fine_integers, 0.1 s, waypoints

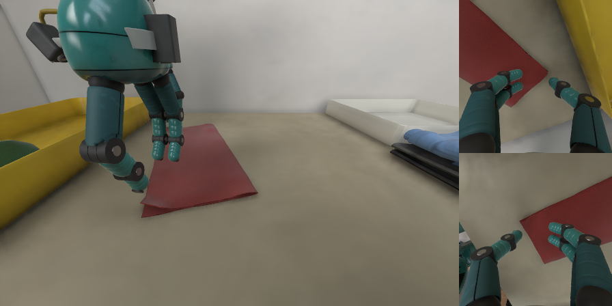R 349 89 57, 0 0 -100, 99 -11 0, 42, tips 0 -30 146, 12 29 147, -12 29 147. L 582 162 54, 0 0 -100, 56 83 0, 42, tips 0 30 145, 12 -29 146, -12 -29 147. Base. Head 0 29. Camera 187 0 157, 88 0 -48, 0 -100 0
34931,8944,5670,-23404,-20927,-49,4237,0,-3042,14569,1152,2914,14652,-1151,2896,14682,58212,16218,5412,9106,30047,-45,4184,0,3031,14535,1152,-2863,14644,-1152,-2863,14686,0,0,0,16,4998

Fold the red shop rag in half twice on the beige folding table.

35732,8545,6470,-19955,-24241,-36,4239,0,-2999,14563,1151,2857,14644,-1151,2869,14675,57813,16017,6412,9871,29869,-74,4162,0,2965,14553,1151,-2827,14678,-1152,-2851,14645,-10,6,0,16,5171
